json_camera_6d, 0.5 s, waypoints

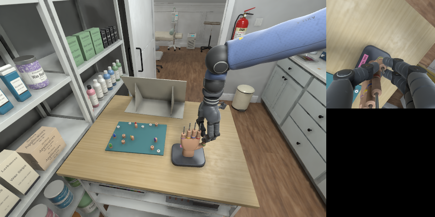R 195 125 701, 3 84 54, 35 50 -79, 5, tips 0 -14 176, 15 13 178, -15 14 178. Camera 1569, 0 -79 -62
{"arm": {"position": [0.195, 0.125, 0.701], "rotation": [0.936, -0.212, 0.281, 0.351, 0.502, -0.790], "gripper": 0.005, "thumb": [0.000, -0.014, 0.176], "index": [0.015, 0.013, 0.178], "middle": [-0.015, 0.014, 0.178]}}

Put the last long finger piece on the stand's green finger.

{"arm": {"position": [0.195, 0.129, 0.704], "rotation": [0.936, -0.212, 0.281, 0.351, 0.505, -0.788], "gripper": 0.000, "thumb": [0.000, -0.010, 0.175], "index": [0.015, 0.010, 0.177], "middle": [-0.015, 0.011, 0.176]}}
